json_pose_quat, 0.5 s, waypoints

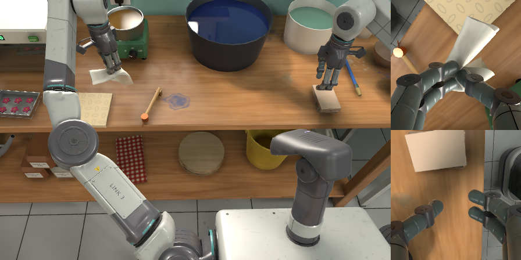R 669 -185 988, 0 0 -100, -100 3 0, 30, tips 0 -24 146, 12 23 147, -12 23 146. L 716 472 1002, 0 -1 -100, 78 63 -1, 0, tips 0 9 146, 12 -5 147, -12 -4 147. Camera -6 238 1715, 56 -3 -83, -3 -100 2
{"right": {"position": [0.669, -0.185, 0.988], "rotation": [0.001, 0.697, -0.717, -0.001], "gripper": 0.030, "thumb": [0.000, -0.024, 0.146], "index": [0.012, 0.023, 0.147], "middle": [-0.012, 0.023, 0.146]}, "left": {"position": [0.716, 0.472, 1.002], "rotation": [0.000, 0.431, 0.902, -0.005], "gripper": 0.000, "thumb": [0.000, 0.009, 0.146], "index": [0.012, -0.005, 0.147], "middle": [-0.012, -0.004, 0.147]}}

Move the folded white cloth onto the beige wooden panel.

{"right": {"position": [0.669, -0.184, 0.988], "rotation": [0.001, 0.697, -0.717, -0.002], "index": [0.012, 0.023, 0.146], "middle": [-0.012, 0.023, 0.147]}, "left": {"position": [0.719, 0.515, 0.994], "rotation": [0.001, 0.405, 0.914, 0.000], "thumb": [0.000, -0.003, 0.141], "index": [0.012, 0.004, 0.143], "middle": [-0.012, 0.006, 0.143]}}
